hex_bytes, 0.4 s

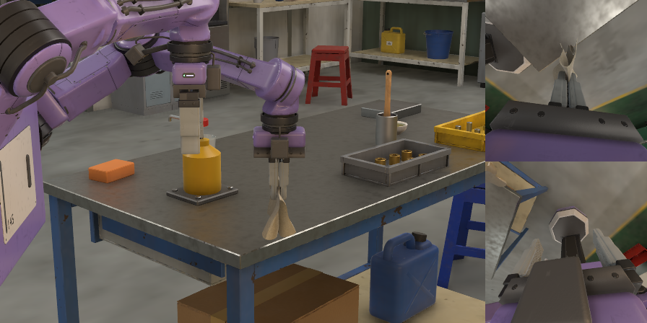R -82 307 1239, 0 100 0, 0 0 -100, 94. L 64 469 1461, -1 100 1, 100 1 -2, 7. Camera 1398, 0 27 96, 100 1 0

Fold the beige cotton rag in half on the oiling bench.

80080080080080080000071D95683E7C47EFE01EC6
